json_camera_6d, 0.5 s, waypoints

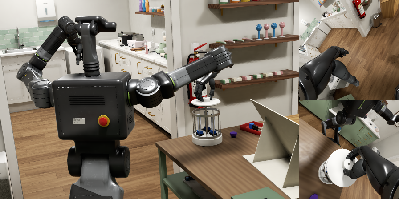R 275 -8 1996, 6 97 25, -93 15 -33, 32, tips 15 23 124, 24 70 125, 6 71 125, -10 43 56, -22 42 51. L -354 -202 2132, 7 97 25, -19 26 -95, 96, tips 15 12 123, 21 -106 124, 4 -106 125, -13 -107 122, -28 -104 102. Base. Camera 1625, -7 -97 -25
{"right": {"position": [0.275, -0.008, 1.996], "rotation": [0.355, 0.214, -0.910, -0.933, 0.147, -0.330], "gripper": 0.032, "thumb": [0.015, 0.023, 0.124], "index": [0.024, 0.070, 0.125], "middle": [0.006, 0.071, 0.125], "ring": [-0.010, 0.043, 0.056], "little": [-0.022, 0.042, 0.051]}, "left": {"position": [-0.354, -0.202, 2.132], "rotation": [0.980, -0.017, -0.196, -0.185, 0.261, -0.947], "gripper": 0.096, "thumb": [0.015, 0.012, 0.123], "index": [0.021, -0.106, 0.124], "middle": [0.004, -0.106, 0.125], "ring": [-0.013, -0.107, 0.122], "little": [-0.028, -0.104, 0.102]}, "base": [0.000, 0.000, 0.000]}

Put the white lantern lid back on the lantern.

{"right": {"position": [0.274, -0.001, 1.997], "rotation": [0.346, 0.212, -0.914, -0.936, 0.143, -0.321], "gripper": 0.017, "thumb": [0.017, 0.045, 0.118], "index": [0.023, 0.059, 0.123], "middle": [0.006, 0.059, 0.122], "ring": [-0.010, 0.043, 0.056], "little": [-0.021, 0.041, 0.052]}, "left": {"position": [-0.354, -0.202, 2.132], "rotation": [0.980, -0.018, -0.197, -0.186, 0.256, -0.949], "gripper": 0.096, "thumb": [0.015, 0.012, 0.123], "index": [0.021, -0.106, 0.124], "middle": [0.004, -0.106, 0.125], "ring": [-0.013, -0.107, 0.122], "little": [-0.028, -0.104, 0.102]}, "base": [0.000, 0.000, 0.000]}
